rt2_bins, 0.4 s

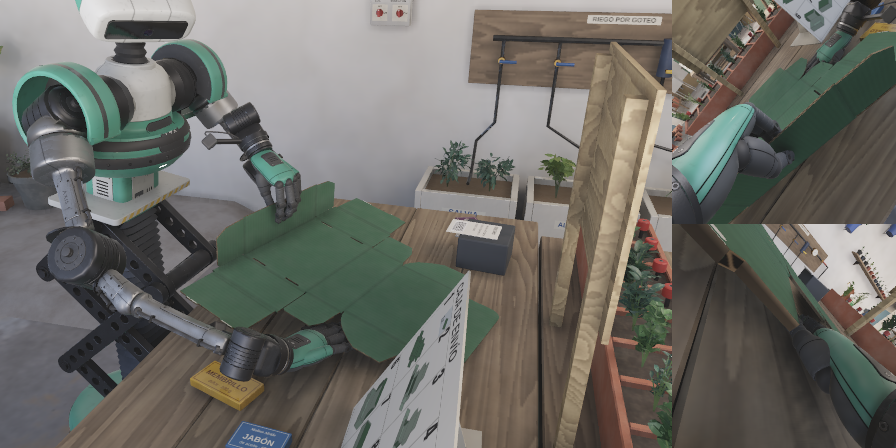R 576 -263 737, 13 33 -93, 34 87 36, 30, tips 56 104 74, 27 143 97, 4 154 102, -17 145 98, -40 123 85. L 397 -27 924, 8 -3 -100, -92 39 -9, 0, tips 15 -41 124, 20 -53 125, 4 -51 124, -12 -50 122, -27 -49 109. Base. Camera 906 -1038 1406, -32 86 -41, 94 35 0

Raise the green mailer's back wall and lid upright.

0 128 128 128 128 128 128 174 128 128 128 128 128 128 128 128 128 128 128 128 128 128 128 124 129 99 128 128 128 255 128 128 128 128 128 128 128 128 128 128 128 128 128 128 128 128 128 128
